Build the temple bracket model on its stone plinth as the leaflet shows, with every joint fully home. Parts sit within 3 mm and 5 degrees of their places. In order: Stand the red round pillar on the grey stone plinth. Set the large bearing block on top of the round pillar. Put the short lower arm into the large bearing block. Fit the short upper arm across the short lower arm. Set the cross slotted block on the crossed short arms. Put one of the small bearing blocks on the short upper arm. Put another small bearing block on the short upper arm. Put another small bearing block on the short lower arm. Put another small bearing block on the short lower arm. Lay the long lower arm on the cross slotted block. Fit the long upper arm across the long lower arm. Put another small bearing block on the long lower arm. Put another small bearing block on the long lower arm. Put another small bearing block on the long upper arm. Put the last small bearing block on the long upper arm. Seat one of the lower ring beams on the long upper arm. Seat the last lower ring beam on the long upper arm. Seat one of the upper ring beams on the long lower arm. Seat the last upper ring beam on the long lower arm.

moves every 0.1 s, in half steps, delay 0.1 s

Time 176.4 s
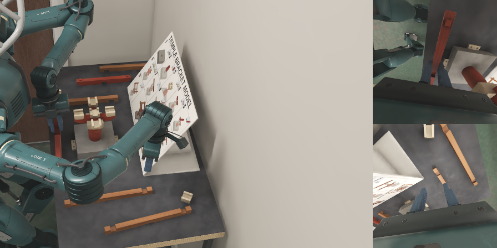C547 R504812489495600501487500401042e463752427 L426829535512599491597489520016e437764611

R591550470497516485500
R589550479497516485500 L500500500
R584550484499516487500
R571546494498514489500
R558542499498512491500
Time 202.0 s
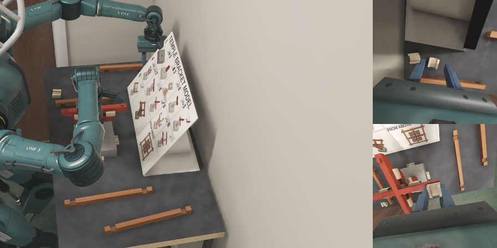C547 R462797508510600503521501402030e462740431 L500831622503598480401500486048e425771628

hold
hold
R500502500
R500504500
R500508500e506514501
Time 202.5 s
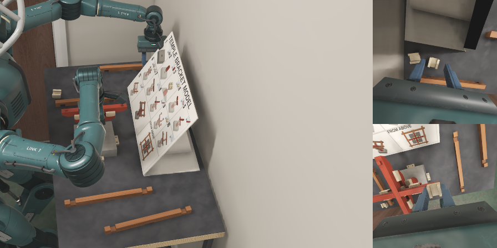C547 R462798508510599503521501402030e462741431 L500831622503598480401500486048e425771628

R500508500e506516501
hold
hold
hold
hold
R498500500e502506500
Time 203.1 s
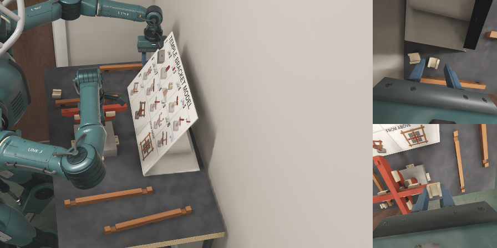C547 R462799508510599503522500402030e463743431 L500831622503598480401500486048e425771628

Re504512499
hold
hold
hold
hold
R500504500
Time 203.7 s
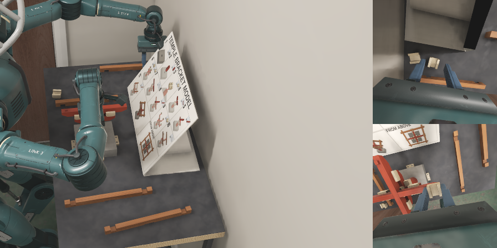C547 R462799508510599503521501402030e463744431 L500831622503598480401500486048e425771628

R502506502e505514503
hold
hold
R500500500
hold
R500500500500500500515 L502502500500500500495
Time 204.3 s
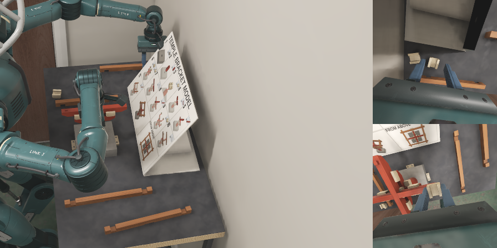C547 R462800508510599503521501402030e464746432 L500831622503598480401500486048e425771628

R500500500500500500512 L502508502500502500500
L501518504500504500500
L501530506500506500500
L503538507500508500500
R500494500 L501538504
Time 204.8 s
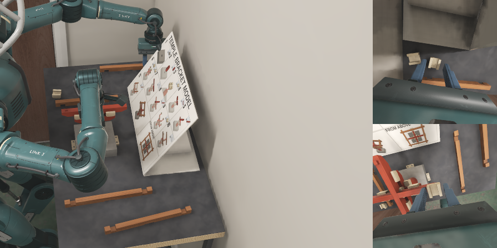C547 R462800508510599503521501402042e464746432 L501836623502598480401500489043e426772627

R502484500 L500530500
R502472500 L498522500
R500466502 L500514500
R500470502 L500508500
R498478500 L500504500
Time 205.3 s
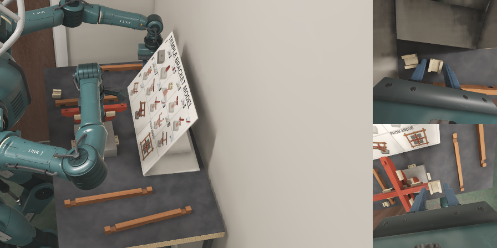C547 R462794508510599503522501402042e463744432 L501842623502598480400500491043e427776625

R498486500
R498492500
hold
hold
hold
R510492500500500500492 L500500500500500500482
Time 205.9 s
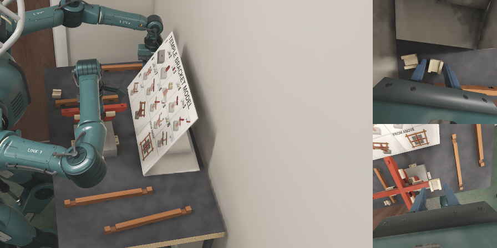C547 R462791508510599503522501402042e463742432 L501842623502598480400500491043e427776625

R521486499500500502500
R538494494
R552510487500498502500
R559536475499498504500
R558556462499498504500
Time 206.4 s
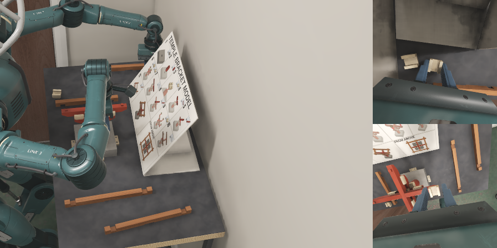C547 R469791507509600503522501402034e463744431 L501842623502598480400500491030e427776625

R550572452499498504500 L500492500500500500493
R539576445499498504500 L500482500500500500504
R527578447499498504500 L498464500
R516578448499498504500 L498450502
R505578450497498503500e481530467 L498450502
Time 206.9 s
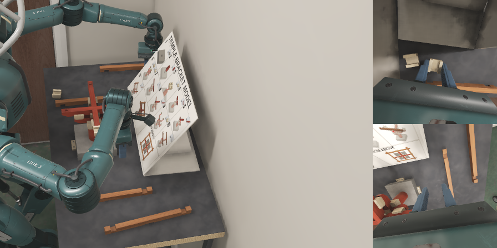C547 R481808495504600502524501403034e460755421 L501839623502598480400500491030e426774626

R497578452497500503500e477524464 L500462500
R491570457499500504500 L500476500
R490558465 L500488500
R491542475500498502500 L500494500
R493530484
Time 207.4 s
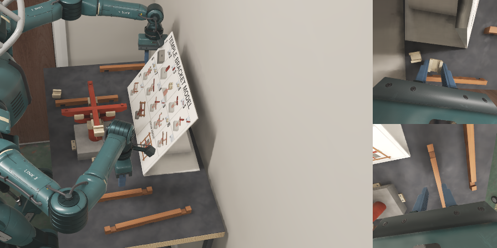C547 R481827484501600501525500403034e455762413 L500830623502598480400500491030e426770627

R500520492
R501514496
hold
hold
hold
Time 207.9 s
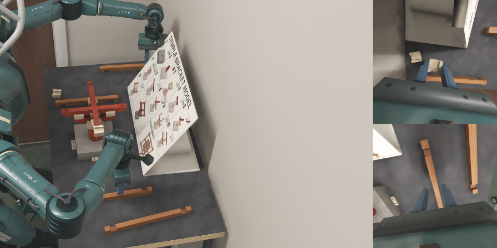C547 R480832481500600500525500403034e454764411 L500830623502598480400500491030e426770627

hold
L500490500500504500500
L498478500500508500500
L496458499500514500500
L492444498500520500500
L487424495500526500500e493458505
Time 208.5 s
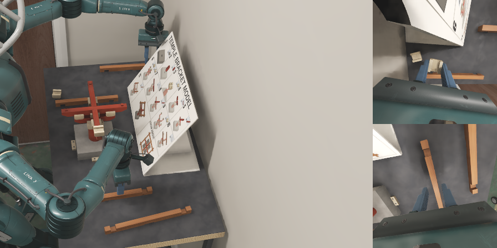C547 R480832481500600500525500403034e454764411 L500824623500598480400500498030e426768627

L477416491500532500500
L464412486500536500500
L453416479500536500500
L443424471500536500500
L435436461498536502500
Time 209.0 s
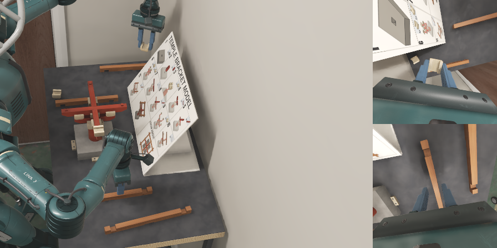C547 R480832481500600500525500403034e454764412 L492802620496598481404501527030e421758631

L427448452498536502500
L422458445500536502500
L422468437500536502500
L425476432500536502500
L430480429500536502500
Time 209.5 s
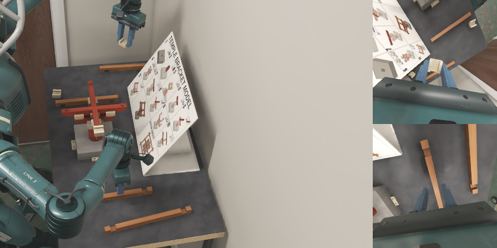C547 R480832481500600500525500403034e454764412 L471790604489598484420501560030e409753639

L433484427500536502500
L435488426498538502500e496486499
L435492424498538502500e500490498
L438496420498536502500e510492492
L445498418500536502500
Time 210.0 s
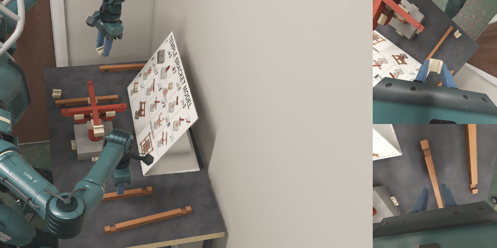C547 R480832481500600500525500403034e454764412 L456787587484598488441500581030e408751640

L455502418500534500500
R500500500 L463504422498532500500
L472506432498528502500
L480510442500524502500
L491516459500518500500
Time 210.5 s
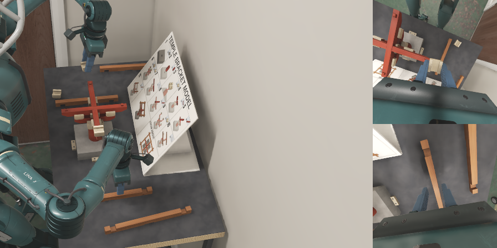C547 R480832481500600500525500403034e454764412 L446788568481598493466500594030e416749634

L496520474500512500500
L499518487
L499516494498502500500
L500514498498504500500
L502510500500508500500
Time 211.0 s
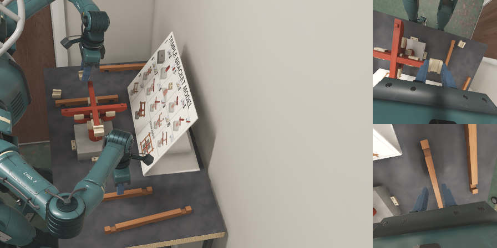C547 R480832481500600500525500403034e454764412 L445793562481598494474501596030e421750630

hold
hold
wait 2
L510506500e500496500
L526514504e503492495
L530518505e506496493
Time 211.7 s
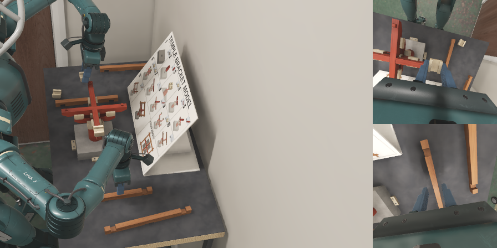C547 R480832481500600500525500403034e454764411 L446794562480598495477500597030e421751630

L520512503
hold
hold
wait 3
L500504502
L500508502
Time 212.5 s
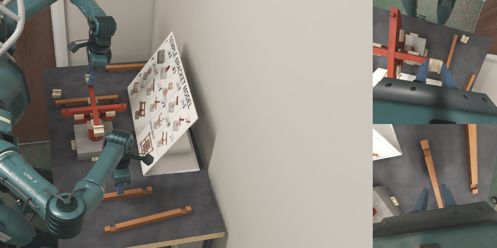C547 R480832481500600500525500403034e454765411 L450796563480598495477500597030e422750629

L500508500
hold
Le502508500
hold
hold
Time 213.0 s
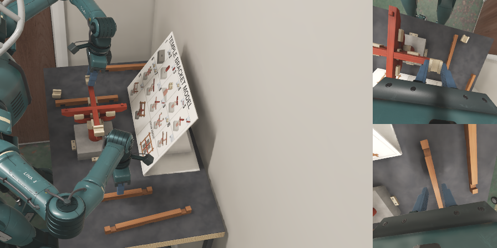C547 R480832481500600500525500403034e454765411 L450798563480598495477500597030e422752629

L500502500
L500504500
L500506500
hold
hold
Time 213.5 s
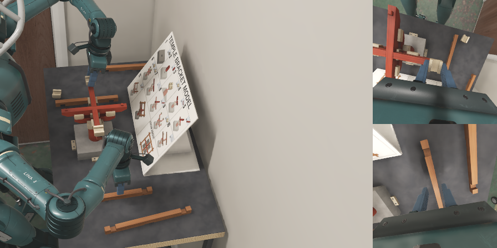C547 R480832481500600500525500403034e454765411 L450798563480598495477500597030e422752629

hold
L500500500500500500515
L500500500500500500512
hold
hold
hold
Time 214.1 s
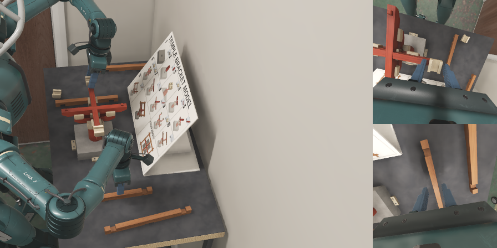C547 R480832481500600500525500403034e454765411 L450798563480598495477500597042e422752629

hold
L500496500
L500484498
L498468500
L493452503500502500500
L481448512500504500500
L456470531500506500500
